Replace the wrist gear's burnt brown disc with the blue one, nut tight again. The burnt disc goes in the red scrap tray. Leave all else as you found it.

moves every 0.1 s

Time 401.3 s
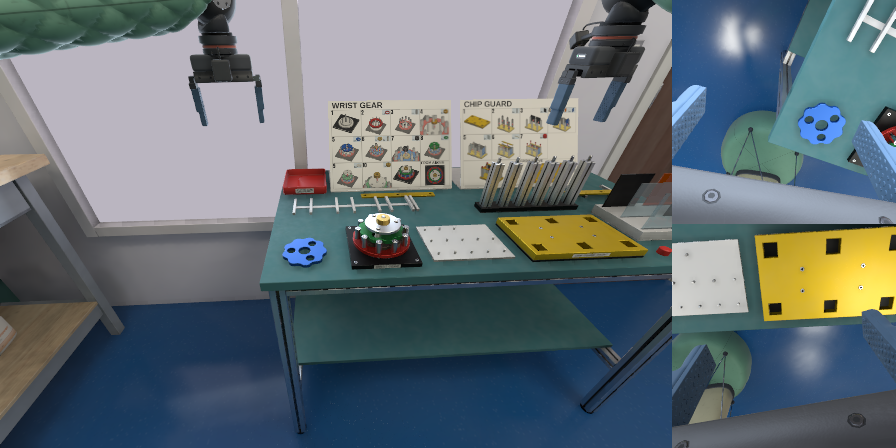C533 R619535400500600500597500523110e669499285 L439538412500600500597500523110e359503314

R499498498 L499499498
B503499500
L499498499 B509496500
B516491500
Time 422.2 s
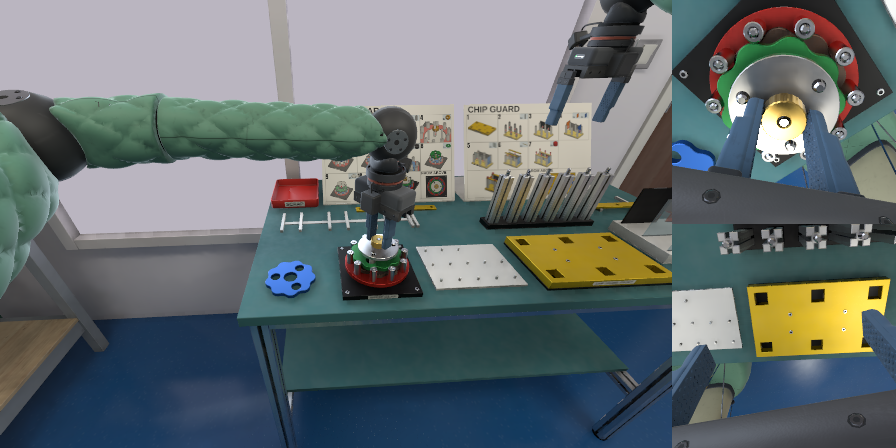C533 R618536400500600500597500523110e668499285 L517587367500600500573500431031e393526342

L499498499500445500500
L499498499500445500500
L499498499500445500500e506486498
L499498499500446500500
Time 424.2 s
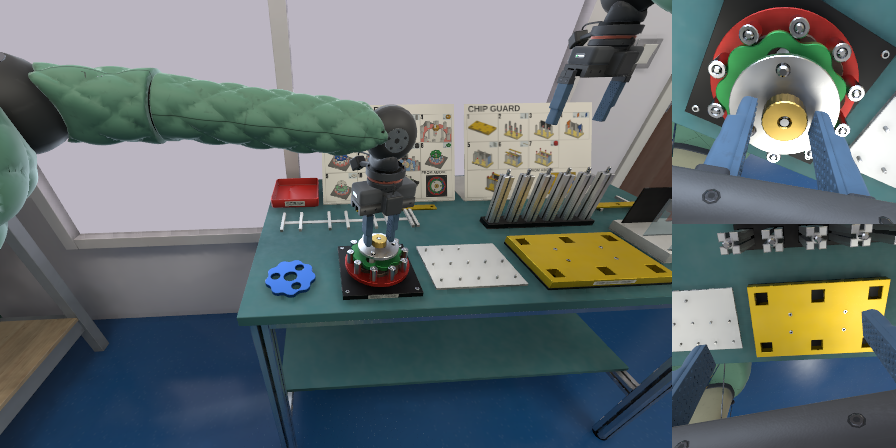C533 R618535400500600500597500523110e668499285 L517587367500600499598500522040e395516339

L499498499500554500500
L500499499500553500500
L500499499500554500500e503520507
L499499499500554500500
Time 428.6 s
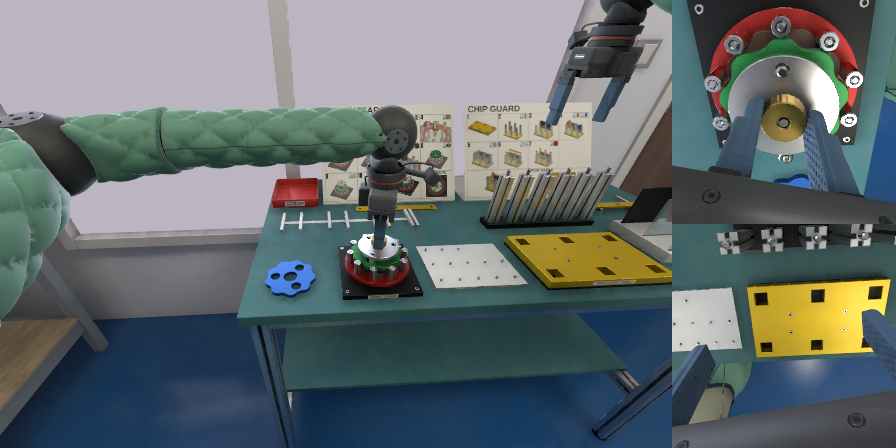C533 R618535400500600500597500523110e668499285 L517587367500600500490500401031e393533343

L499498499500446500500e504489499
L499498499500445500500
L499498499500445500500
L499498499500444500500e505489499
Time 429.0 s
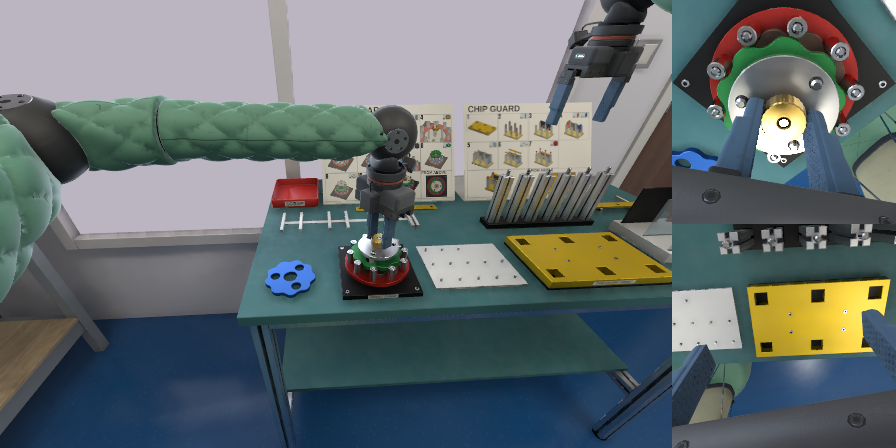C533 R618535400500600500597500523110e668499285 L517587367500600500566500425031e393528342

L499498499500446500500
L499498499500447500500e505486498
L499498499500446500500
L499498499500446500500e505485497
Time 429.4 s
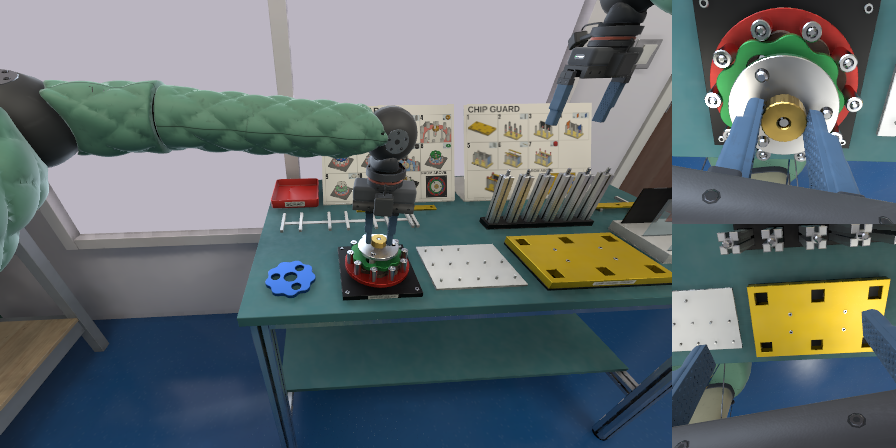C533 R618536400500600500597500523110e668499285 L517587367500600500600500496031e394521340

L499498499500446500500
L499498499500445500500e507485497
L499498499500445500500
L499498499500445500500e508483496
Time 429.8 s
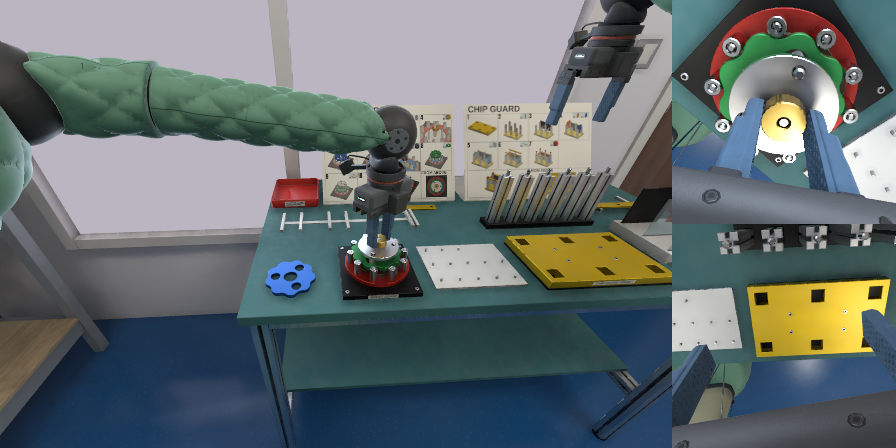C533 R618535400500600500597500523110e668499285 L517587367500600499571501571031e396512338

L499498499500447500500
L500498499500449500510e509482495
L500498499500468500509
hold
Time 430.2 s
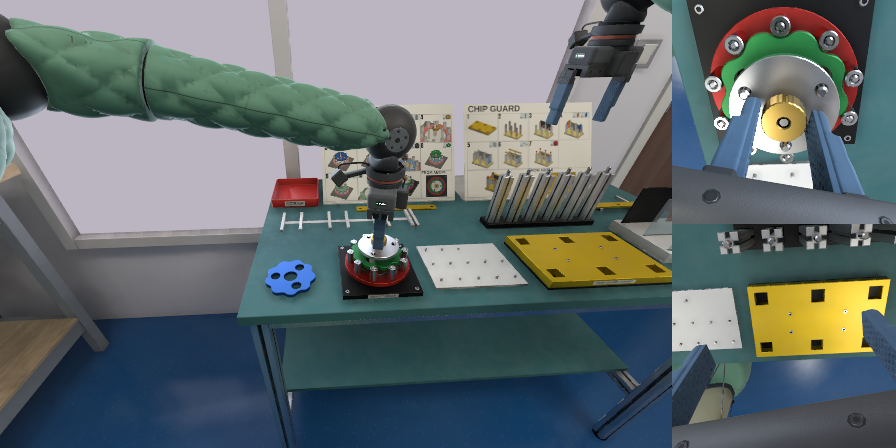C533 R618535400500600500597500523110e668499285 L517587367500600499520501598040e397504335

hold
L499499499501504500500
L499499498501522500500
L499498498500543500500e499521509
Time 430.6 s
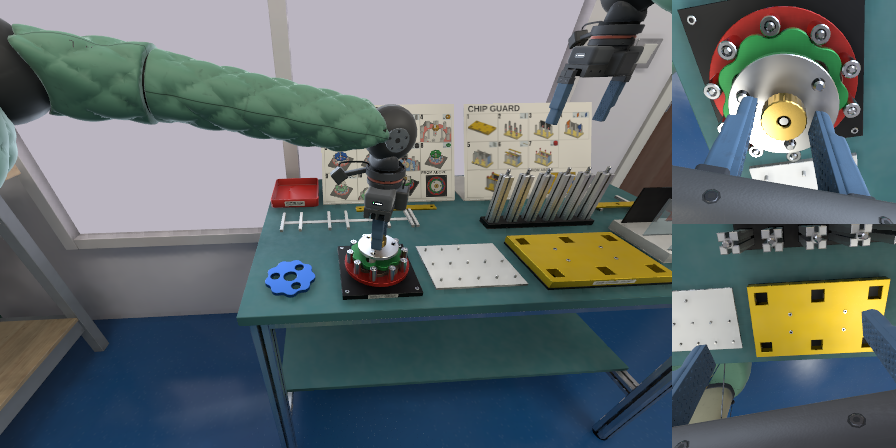C533 R618535400500600500597500523110e668499285 L517587367500600500540500591040e397506336

L499499499500553500500
L499499499500555500500
L499499499500554500500e500524509
L499499499500555500500
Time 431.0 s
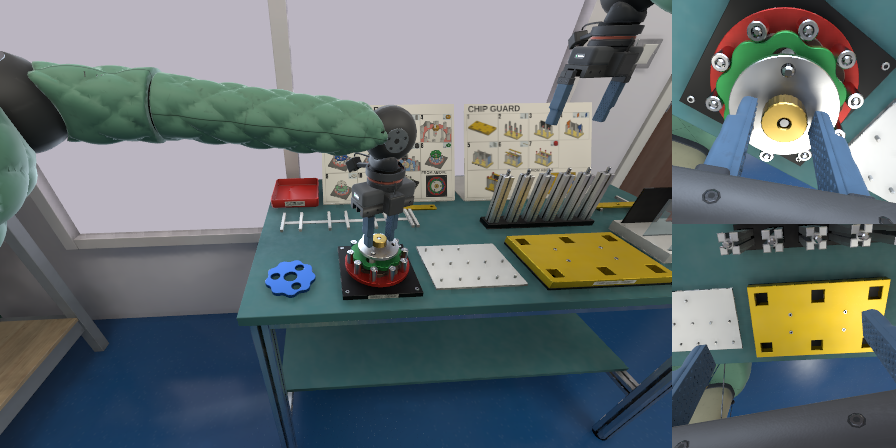C533 R618536400500600500597500523110e668499285 L517587367500600499595500532040e395515339

L500498499500555500500e502522508
L499499498500554500500
L499498499501554500500e502519506
L499500499500555500500
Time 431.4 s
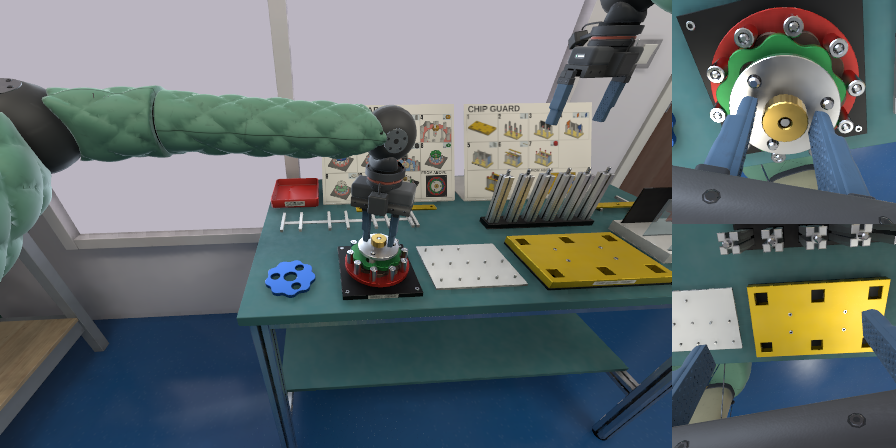C533 R618535400500600500597500523110e668499285 L517587367500600500588500453040e394523341

L500499499500555500500e504518506
L500499499500555500500
L499498498501555500500
L499499498501554500500e504517505
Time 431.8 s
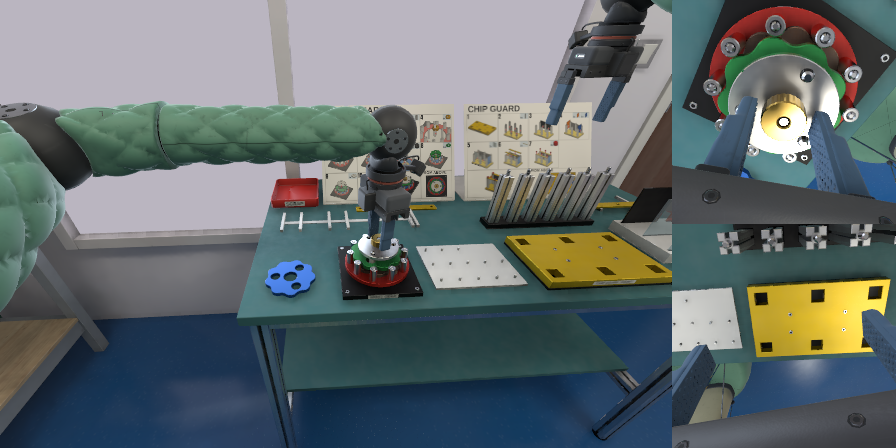C533 R618535400500600500597500523110e668499285 L517587366500600500526500404040e393530343

L499499499501554500500
L500499499500554501500e503514504
L499499499500555501500
L500498499500555500500e505514504
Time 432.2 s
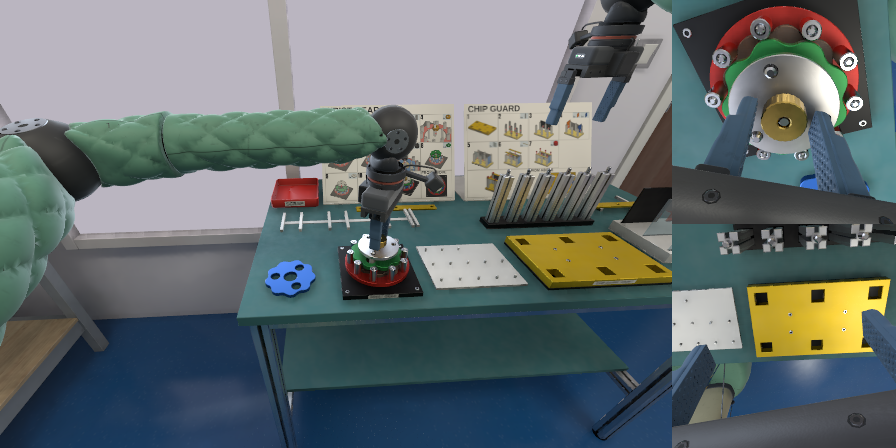C533 R618535400500600500597500523110e668499285 L517587367499600500448500415040e393535344

L499499499500554500500
L499499499500555500500e503513503
L499499499500553500500
L500498499501555500500
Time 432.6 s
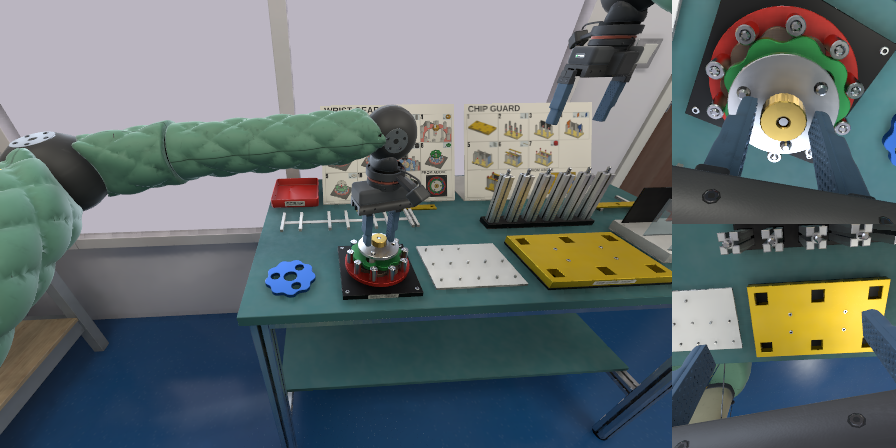C533 R618535400500600500597500523110e668499285 L517587367500600500402500480040e393540344

L500499499501554500500e504512503
L499499498500554500500
L499498498500555500500
L499499499500555500500e503510502
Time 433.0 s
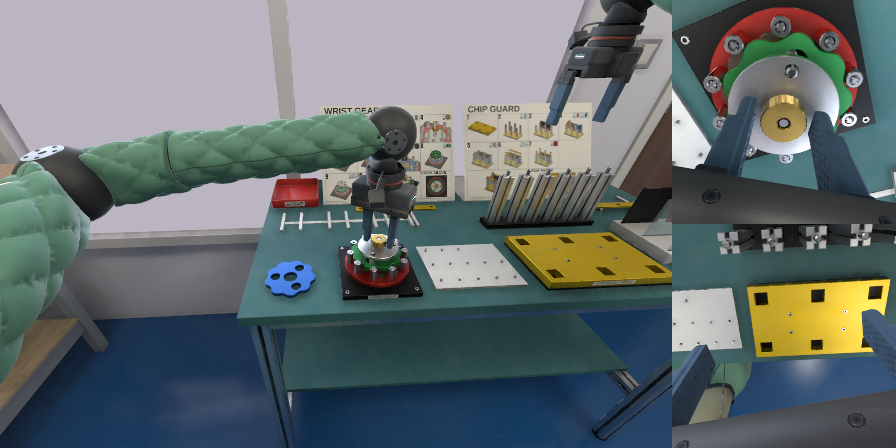C533 R618536400500600500597500523110e668499285 L517587366500600500419500558040e393545345

L500499499500554500500
L500498499500550500500
L499499499500531500500
L499499499500511500500
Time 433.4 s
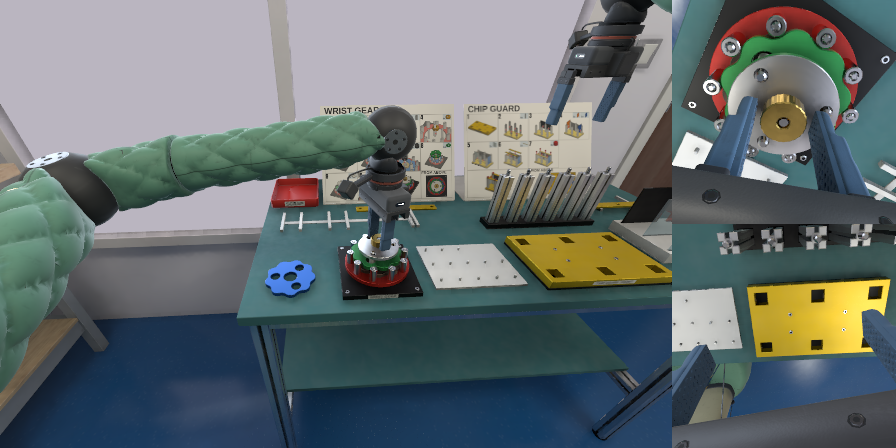C533 R618535400500600500597500523110e668499285 L517587367500600500463500593040e394548345

hold
hold
L499498499500500500479
hold
hold
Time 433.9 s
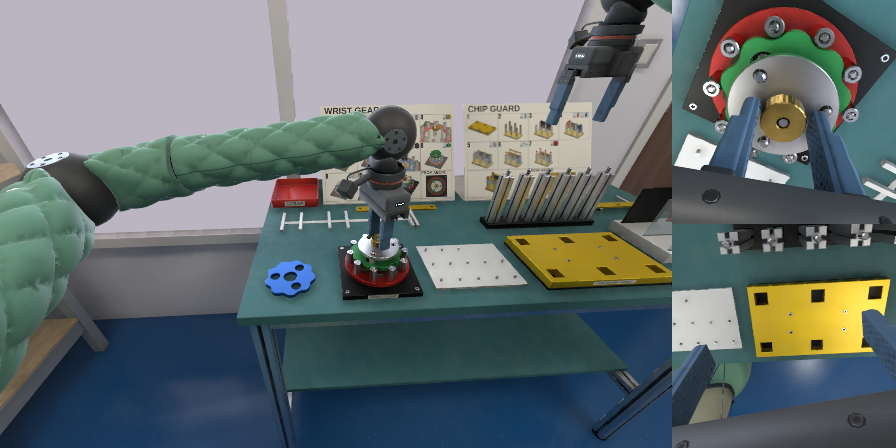C533 R618535400500600500597500523110e668499285 L517587366500600500465500594031e394548345

hold
L499499499500496499500
L499499499500477499500e501497500
L499499499500456500500
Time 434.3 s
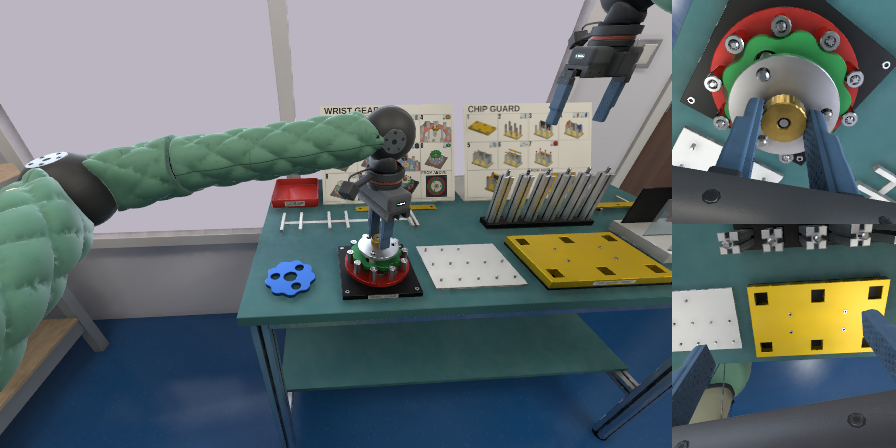C533 R618535400500600500597500523110e668499285 L517587367501600500452501587031e393547345

L499499499500447500500
L499498499500445500500
L499498499500446500500e503491500
L499498499500445500500
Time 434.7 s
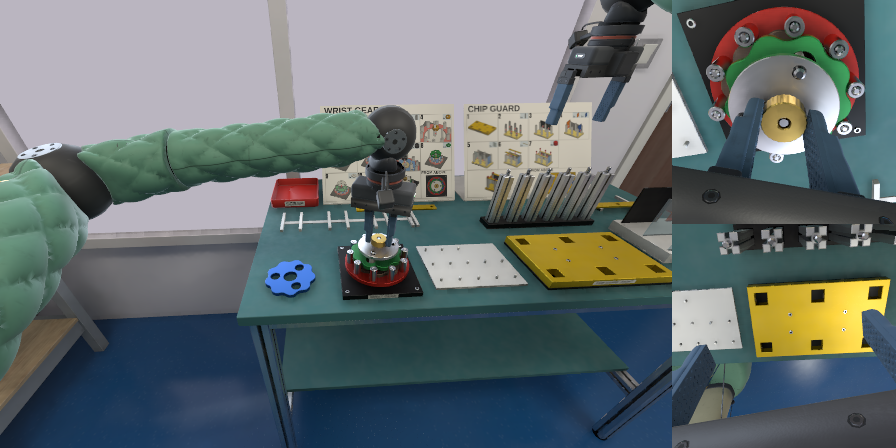C533 R618535400500600500597500523110e668499285 L517587366500600500403500525031e393543345

L499498499500446500500
L499498499500445500500e504492500
L499498499500446500500
L499498499500444500500e504491500
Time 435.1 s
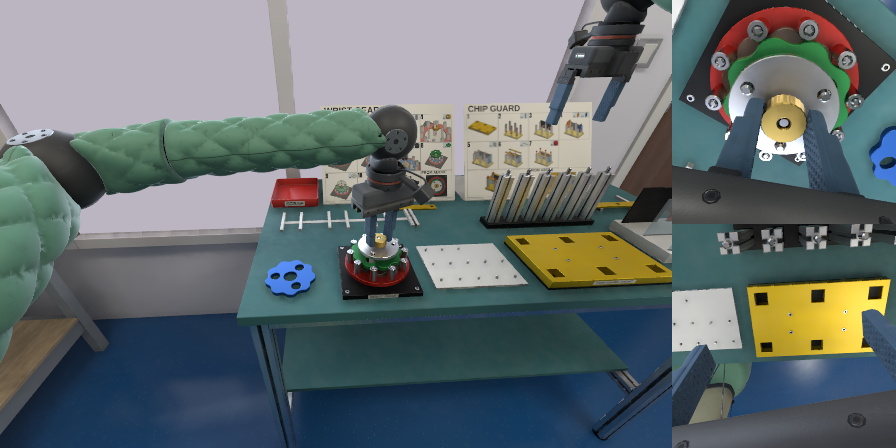C533 R618535400500600500597500523110e668499285 L517587367500600500415500447031e393539344

L499498499500445500500
L499498499500445500500e505491500
L499498499500444500500
L499498499500446500500e503490499
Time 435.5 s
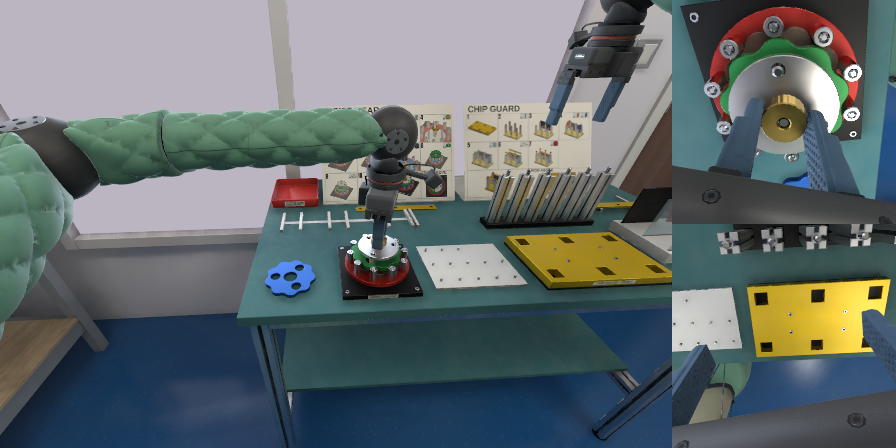C533 R618535400500600500597500523110e668499285 L517587367499600500481500402031e393534343

L499498499500445500500
L499498499500445500500e504488499
L499498499500444500500
L499498499500445500500e503487498
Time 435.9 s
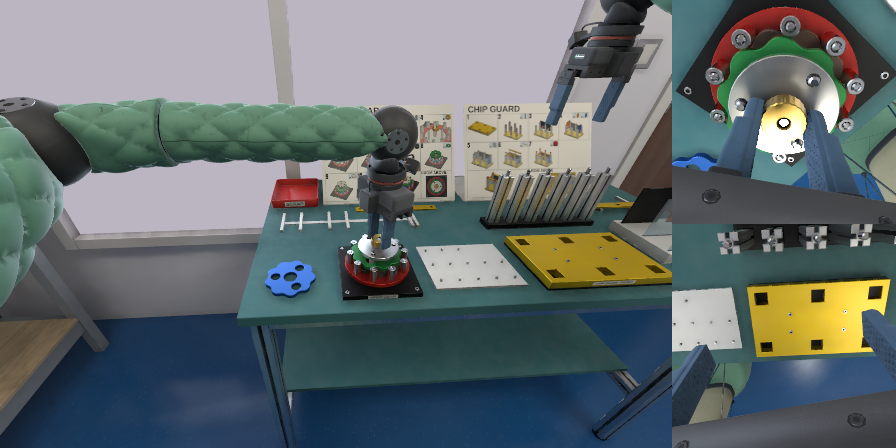C533 R618536400500600500597500523110e668499285 L517587367499600500560500420031e394528342

L499498499500446500500
L499498499500444500500
L499498499500445500500e505487498
L499498499500446500500
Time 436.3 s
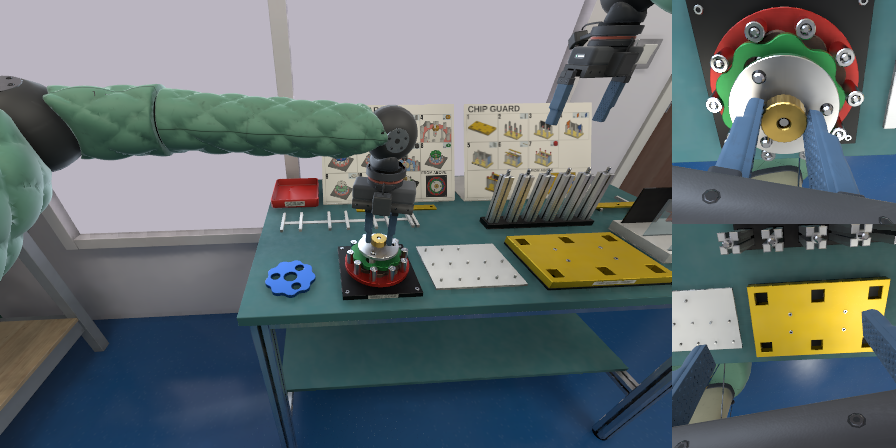C533 R618535400500600500597500523110e668499285 L517587367499600499599500489031e394521341

L499498499500446500500e506484497
L499497499500446500500
L499497499501446500500
L499496499501447500500e507482495
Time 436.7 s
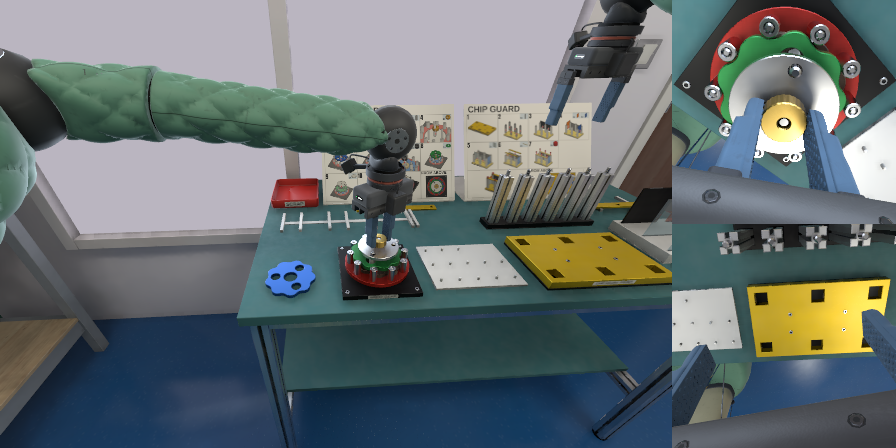C533 R618536400500600500597500523110e668499285 L517587367500600499577501564031e395514338

L499496499500447500500e509479494
L500496498500450500500e509481495
L500497498500468500500
L499498499
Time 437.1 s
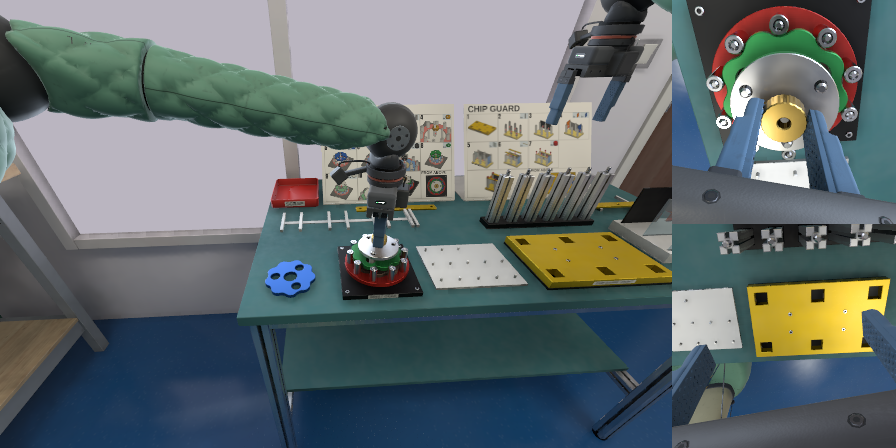C533 R618535400500600500597500523110e668499285 L517586366500600499523501597031e397504335

hold
hold
L500490499
L498482500
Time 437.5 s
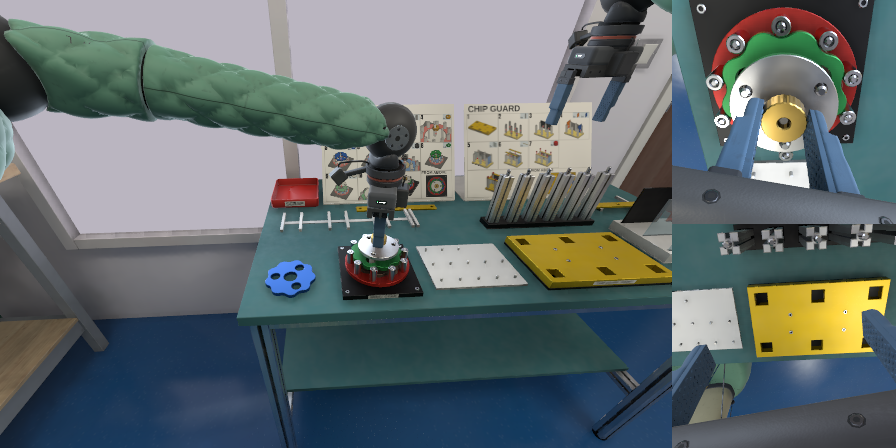C533 R618535400500600500597500523110e668499285 L517585367500600499520501598031e397504335

L490478506501506500500
L482479512500512500500
L475487518500516500500
L472497520500518500500
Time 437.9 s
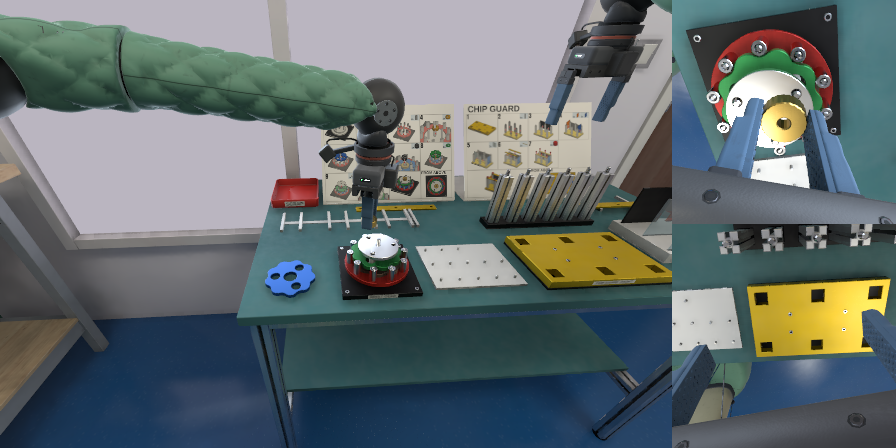C533 R618535400500600500597500523110e668499285 L511578372500600500535500594031e391505333

L471503521500518500500e483517501
L472505520500518500500e485517501
L472507520501518500500e484519501
L471511520501518500500e485522502
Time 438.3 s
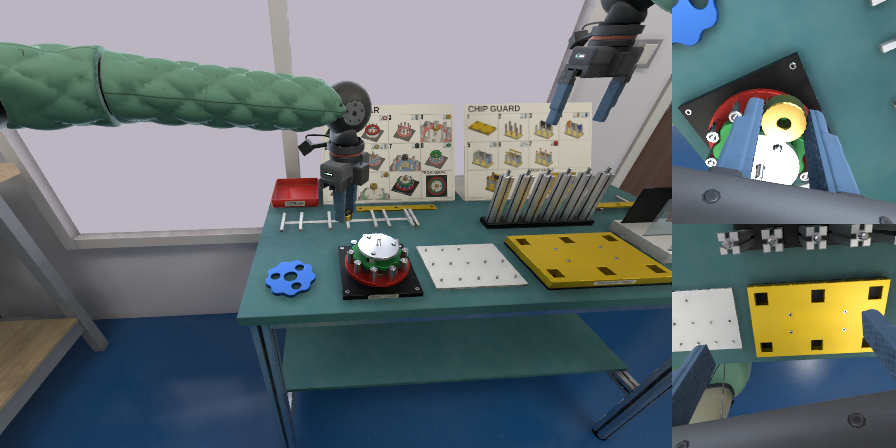C533 R619535400500600500597500523110e668499285 L499581381500600499559500581031e382511332

L470518521500519500500e486524503
L473526520500517500500
L480535515500513500500
L487540508500509501500
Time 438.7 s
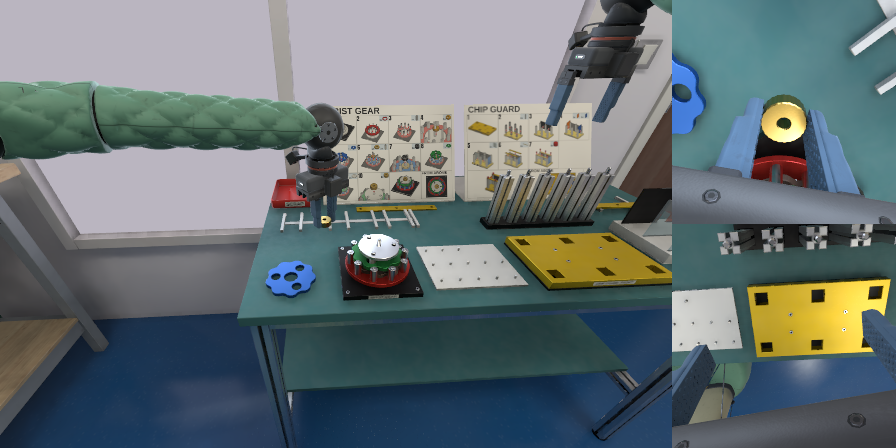C533 R619536400500600500597500523110e668499285 L488592389501600499577500564031e375522333

L493537504e501523507
L497527500501501500500e503517506
L499516498e504512505
L499509499500500500515e504508504
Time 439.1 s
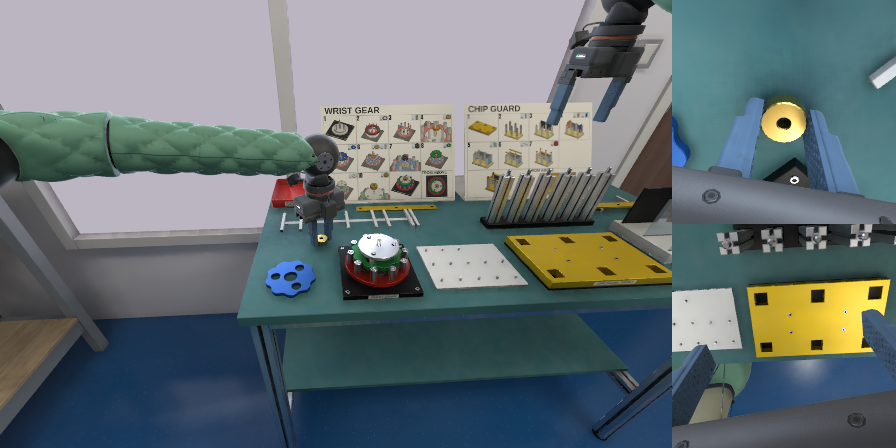C533 R619535400500600500597500523110e668499284 L486605390500600499579501561031e375528334

L499503499
hold
hold
hold
hold
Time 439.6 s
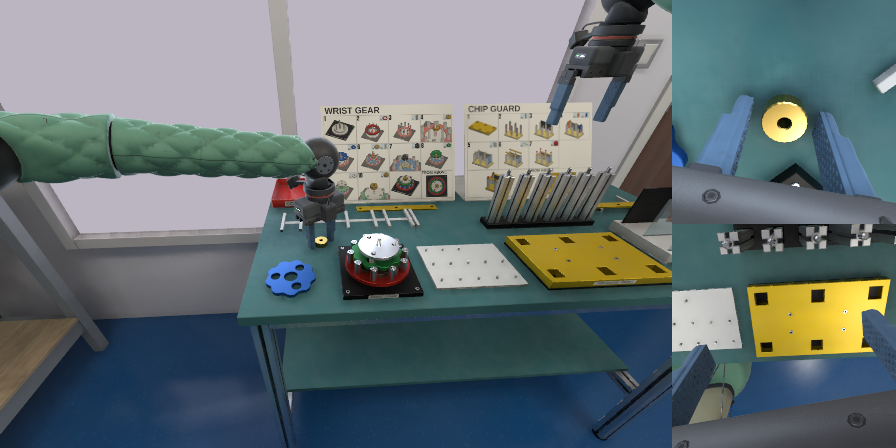C533 R619535400500600500597500523110e668499285 L486606391500600499579501561046e375528334

L500490499
L500479499
L501464498501502499500
L505454494500504500500e506482498
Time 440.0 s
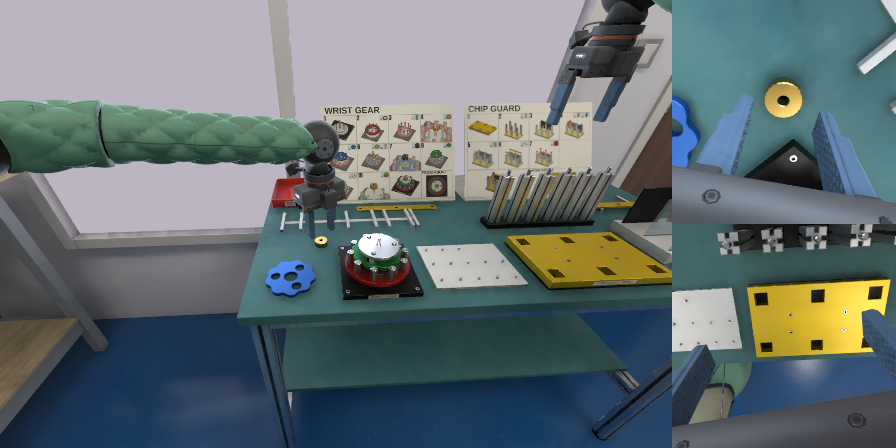C533 R619535400500600500597500523110e668499284 L486596390500600500580500559046e374525333

L515454486500510500500e512480500
L527460478500517500540
L535472472500523500540
L541481468500527500540
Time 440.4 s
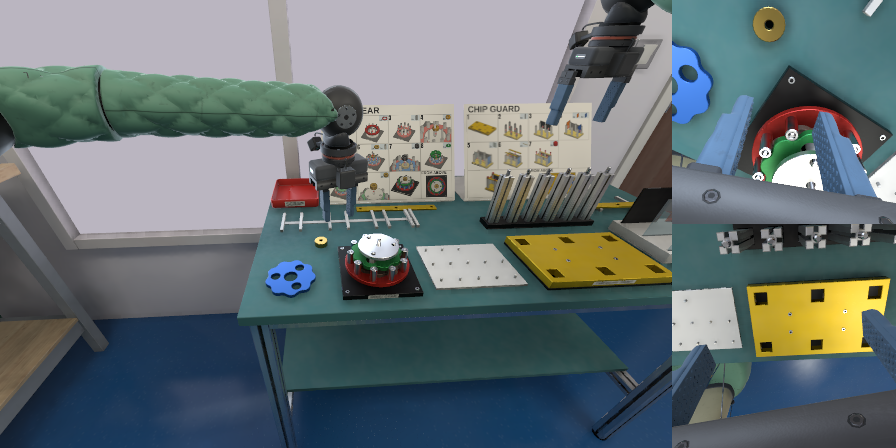C533 R619535400500600500597500523110e668499285 L499581381500600500594500535057e380517334

L543489465500529500540e531499513
L541495466500528500529
L534504471500523500500
L523514480500516500500
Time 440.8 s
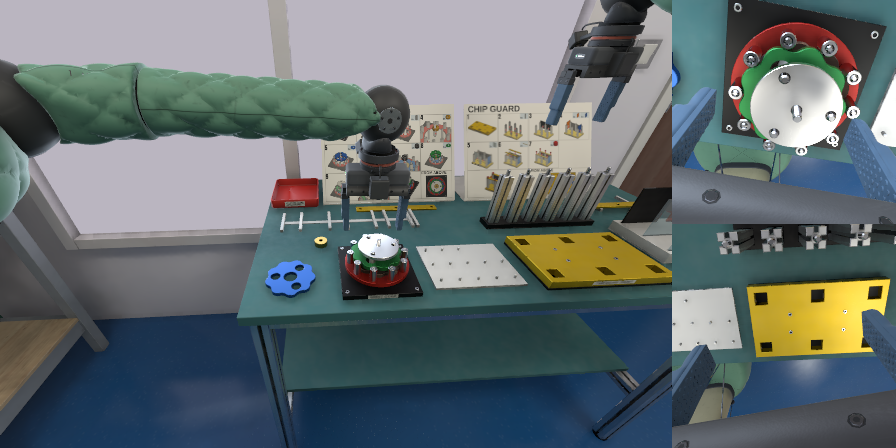C533 R618535400500600500597500523110e668499285 L515581368499600500600501498096e391517338

L512516488499509500500
L503512496
L500507498500500499500
hold
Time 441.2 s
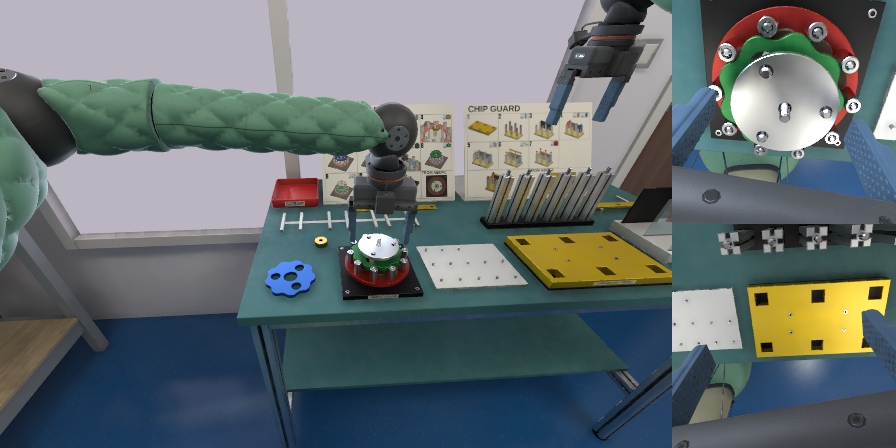C533 R618535400500600500597500523110e668499285 L517586366500600499600500493096e394520340

hold
hold
hold
L499500500
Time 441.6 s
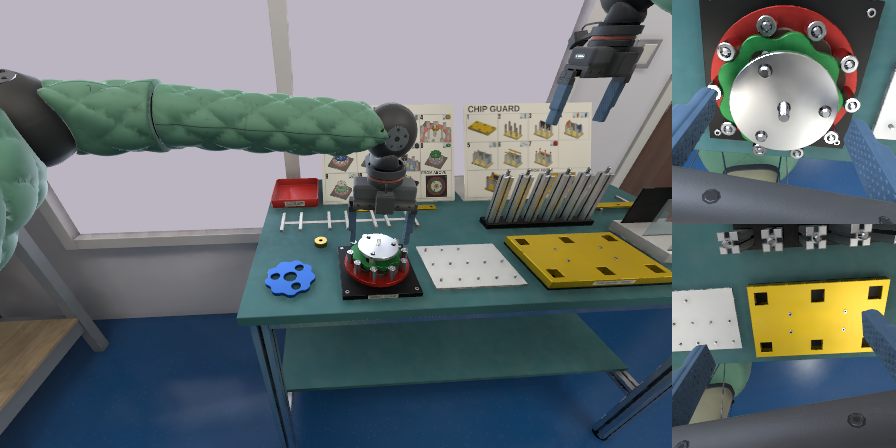C533 R618536400500600500597500523110e668499285 L517586366500600499600500493096e394521340

L499502500
L499504499
L499504498
L499504499
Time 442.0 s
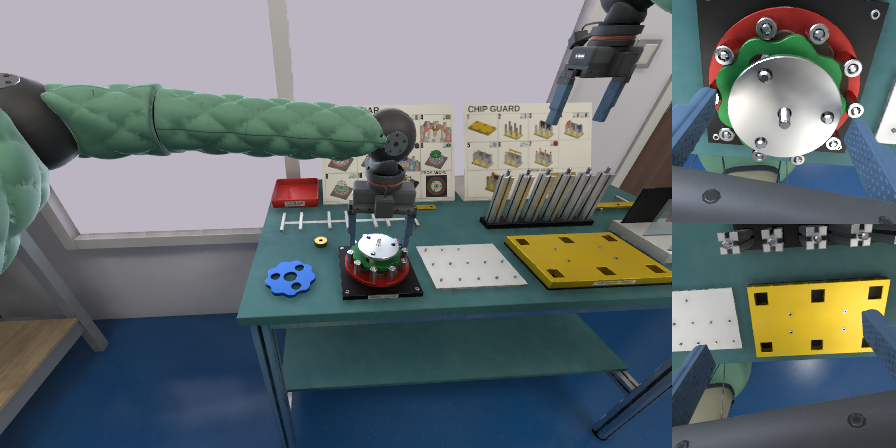C533 R618535400500600500597500523110e668499285 L517588366500600499600500493096e394522341

L500504499
L500504499
L499503499
Le505502502
